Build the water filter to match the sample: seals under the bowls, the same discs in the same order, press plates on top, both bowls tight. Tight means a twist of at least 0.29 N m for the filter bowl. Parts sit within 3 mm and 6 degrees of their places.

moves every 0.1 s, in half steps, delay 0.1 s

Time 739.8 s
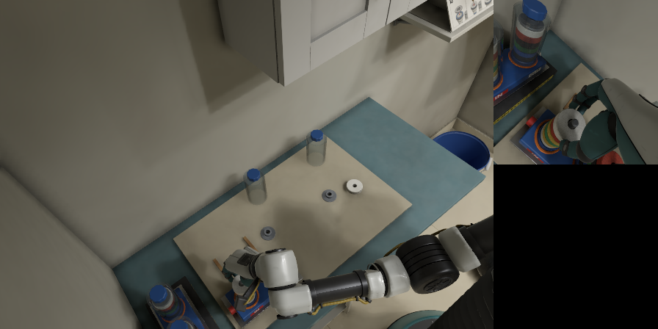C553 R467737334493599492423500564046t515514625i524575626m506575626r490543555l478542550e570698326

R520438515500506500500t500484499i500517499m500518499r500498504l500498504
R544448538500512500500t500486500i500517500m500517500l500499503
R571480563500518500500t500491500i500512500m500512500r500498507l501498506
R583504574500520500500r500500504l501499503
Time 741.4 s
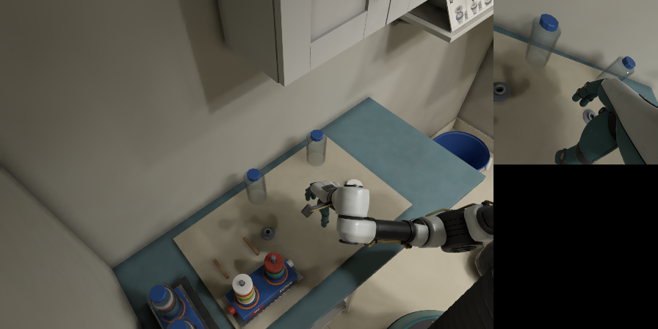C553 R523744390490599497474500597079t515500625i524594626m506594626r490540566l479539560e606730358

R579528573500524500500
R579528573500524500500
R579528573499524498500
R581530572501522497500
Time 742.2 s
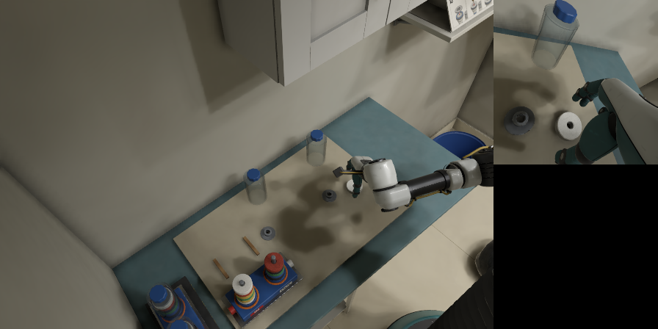C553 R555759420489599500506500600079t515500625i524594626m506594626r490540566l479539560e638719398

R509508508
hold
hold
hold
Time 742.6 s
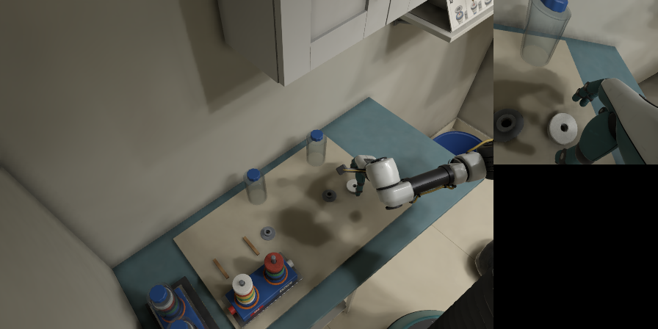C553 R557761423489599501508500600079t515500625i524594626m506594626r490540566l479539560e642715401

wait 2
R497498497
hold
R497498499
hold
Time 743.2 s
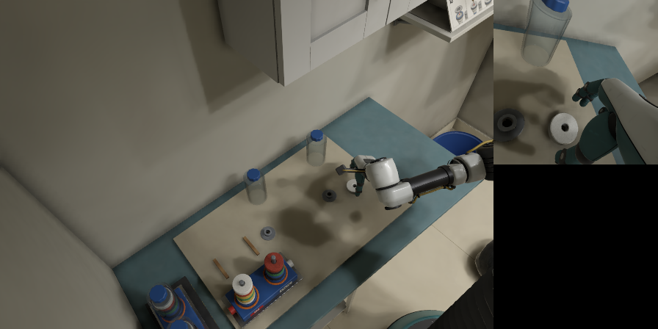C553 R557761422489599501508500600079t515500625i524594626m506594626r490540566l479539560e641716401

hold
hold
R501514496t500511500i499489500m500488500
R500530494
R500534494t500510500i500490500m500488500
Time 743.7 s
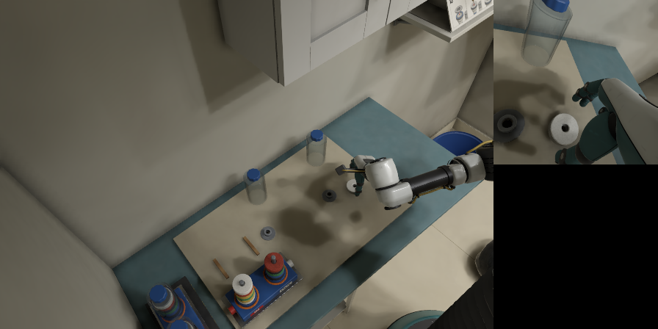C553 R557762423489599501508500600075t515502625i524591626m506591626r490540566l479539560e641717400

R499524496t500509500i500489500m500488500
Rt500510500i500488500m500493500
R499502498t500509500i500495500m500494500
Rt501499499m500499499
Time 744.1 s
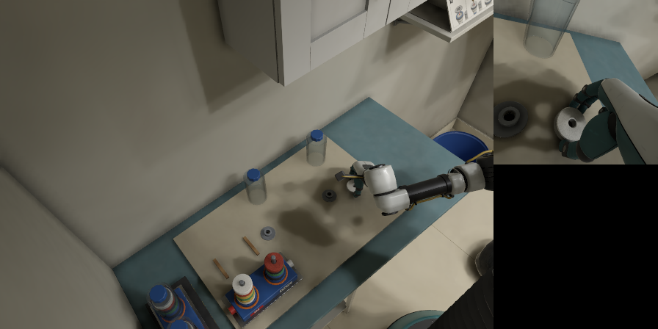C553 R557768422489599501508500600047t514514625i524576626m506576626r490540566l479539560e641720396

R499494496t501504499i499497499m500496499r500500499l500500499
R492468490499496498500t501510498i499493498m500494498r500500497l500500497
R481438481500492500500t501514498i499492498m500493498
R459432459500486500500r500500497
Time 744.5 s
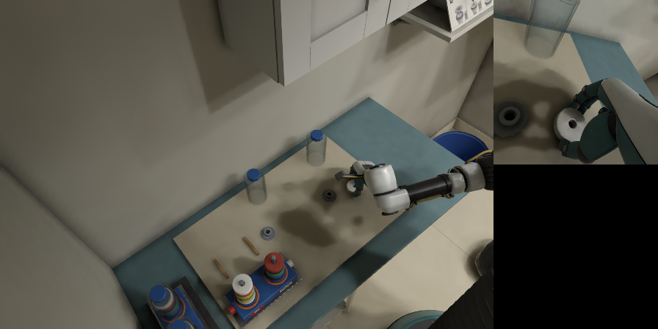C553 R556766421490599501507500600045t515514624i523575625m506574625r490540565l479539558e641720396

R441442437500480500500t501515498i499492499m500493498r500500497l501501498
R428450423500474500500m500493499l501501498
R426454421502472499500r500500497l501501498
R424458424502470499500r500500497l500500498
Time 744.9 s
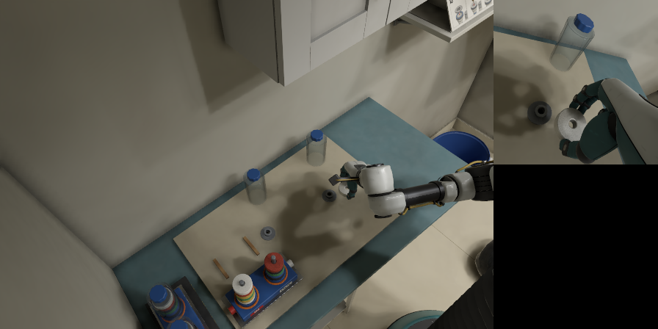C553 R546753410489599499493500600044t515515624i524574625m507573625r490540561l479540555e631726387

R426460423500470500500
R429460424500468500500r500501497l500500498
R426458423500468500500
R429458424500468500500
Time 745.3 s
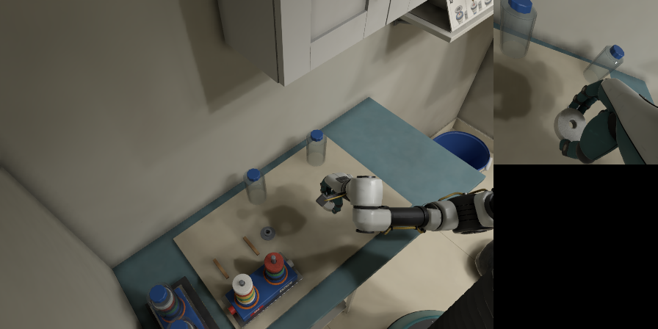C553 R530745394490599497471500596044t515515624i524574625m507573625r490540558l479540553e615731368

R428460423499468503500t500515498r500501499l500501499
R428460423501468502500
R428460423500468500500
R426460423500468500500t501515498i500493499r499501499l500501499
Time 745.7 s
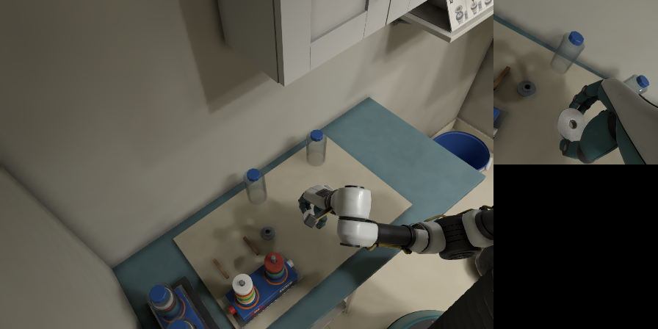C553 R515737378491599495450500587044t514515624i524574625m507573625r490541557l478541552e601729352

R426462423501470502500
R428464423499472503500
R430466422498474501500
R437478430500478500500
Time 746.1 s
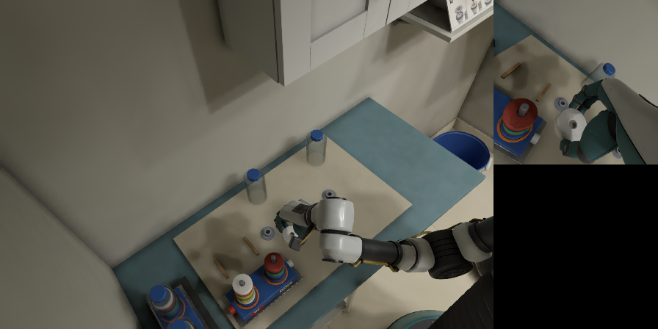C553 R499730362493600493432500574044t514515624i524574625m507573625r490542556l478542551e589722339

R450494445501482502500
R472500467
R492498488499496503500
hold
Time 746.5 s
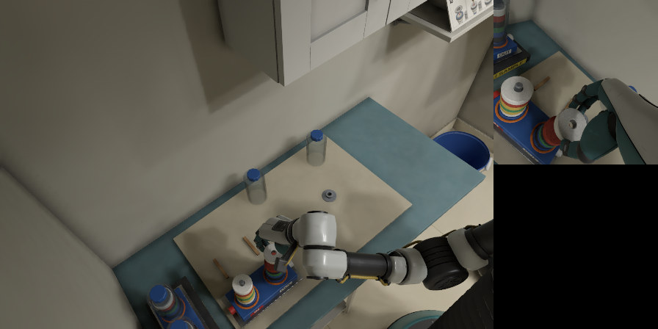C553 R489728350494600492423500564044t514515624i524574625m507573625r490542556l478542551e583715332

hold
hold
hold
R503496497
R506496498
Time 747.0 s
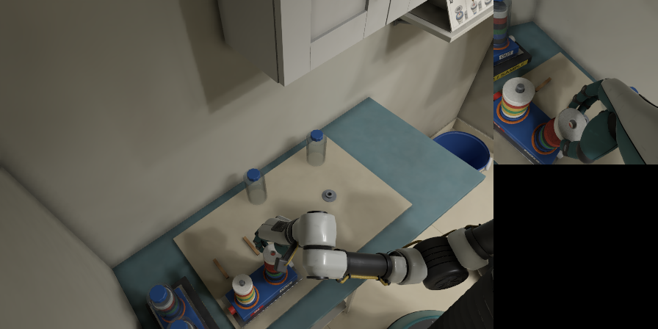C553 R488728350493599492423500564044t514515624i524574625m507573625r490542556l478542551e583715332

Rt502515498m499493498r500501500
hold
hold
R499504498
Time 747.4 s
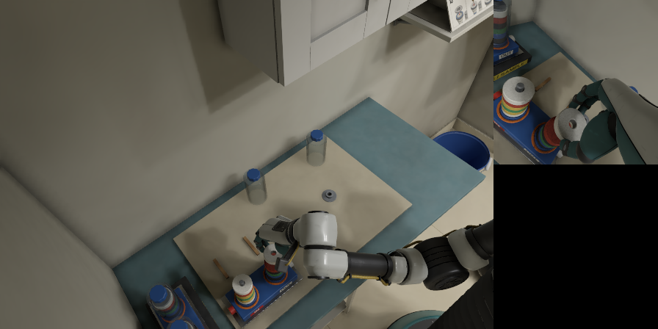C553 R489728350493599492423500564044t515515624i524574625m506573625r490543556l478542551e583715332

R497510499
R499518498
R501522497
R503530497
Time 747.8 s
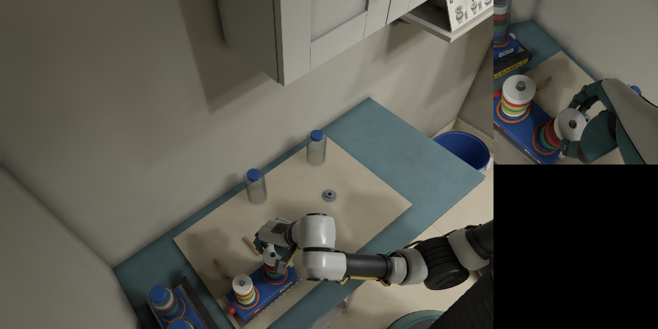C553 R488731350493599492423500564044t515515624i524574625m506573625r490543556l478542551e583716333

R503532497
R501520497
hold
R502496499
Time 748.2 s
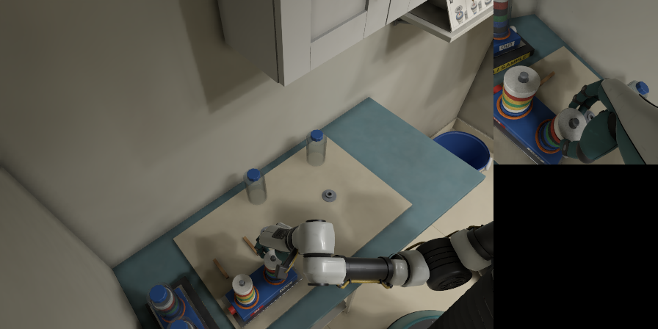C553 R488737350493599492423500564044t515515624i524574625m506573625r490543556l478542551e585718333

hold
hold
Rt501508499i499496499m500496499
Rt500499500i500499500m500499500
Rt500498500i500502500m500502500
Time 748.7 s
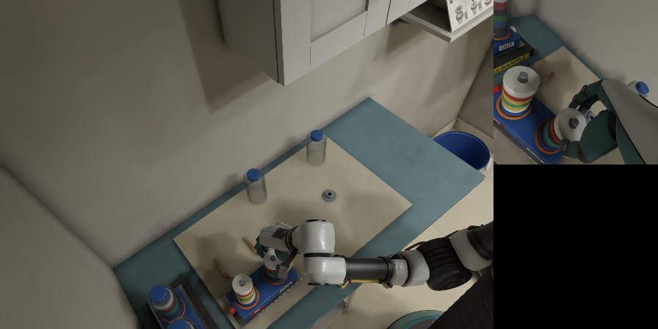C553 R488737350493599492423500564044t515515624i524574625m506573625r490543556l478542551e585718333

R501492497t500496500i500504500m500505500
R501480497t500491500i500512500m500514500r500499502l500499501
R503466497t500490500i500513500m500514500r501497503l501498505
R504460499t500495500i500509500m500509500r500498506l500499503
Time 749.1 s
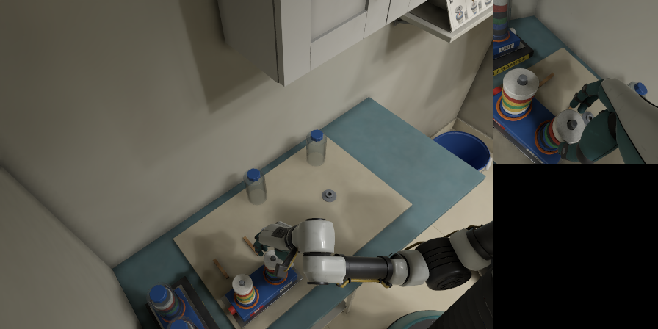C553 R488735350493599492423500564060t515508624i524582625m506583626r490542557l478542551e585717333

R504462499r500499504l501498505
R501474497i499501500l500500503
R501488497r500500502l500500502
Rr500500502l500500502
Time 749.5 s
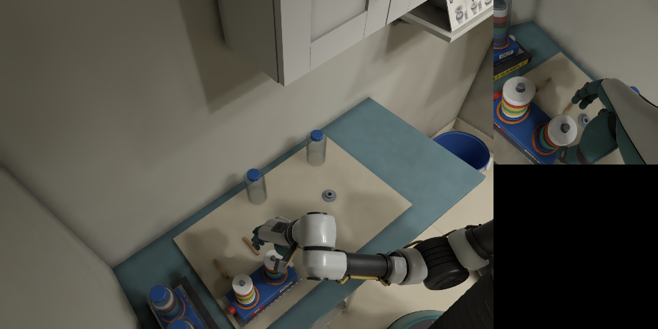C553 R488729350493599492423500564069t515505624i524588625m506588626r490540562l478540557e583716333

Rr500500502
Rr500500502
Ri500501500m500499500
Rt500496501i498505501m499488496
Rt500490500i495511500m499466480r500500501
Rt500486499i493514499m500460462l501500501
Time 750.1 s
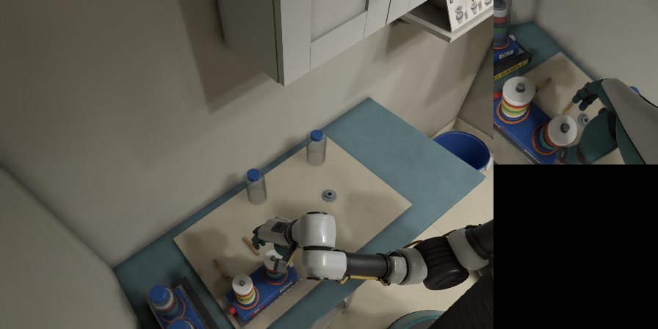C553 R488729350493599492423500564069t515502625i522592626m505580623r490540565l478540558e583715333

Rt500487498i494511498m501471459r500500501
hold
Rl500499500
Rm500499494
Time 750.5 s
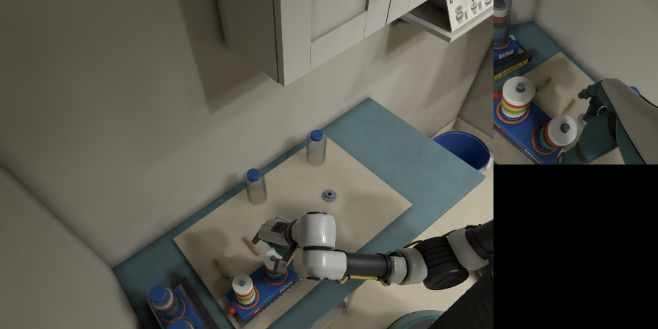C553 R488729350493599492423500564072t515488623i516605624m506544580r490540566l479540559e583715333

Rm500500495
R508498504t500514501i499491501
R523500520500498500500t500517500i499488501
R534514539498496501500t500514498i500488500
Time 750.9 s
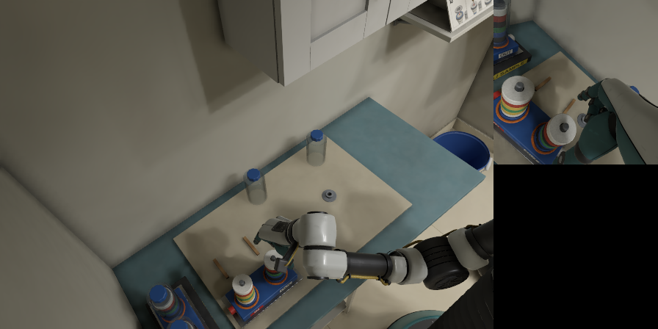C553 R489729351493599492423500564061t515495624i515598626m506544574r490540566l479539559e583716333

R528538554497494503500t500510493
R519560563497494503500i500492489
R509570565498494501500t500503495i500493490
R502574565498494501500t500505491i500496492
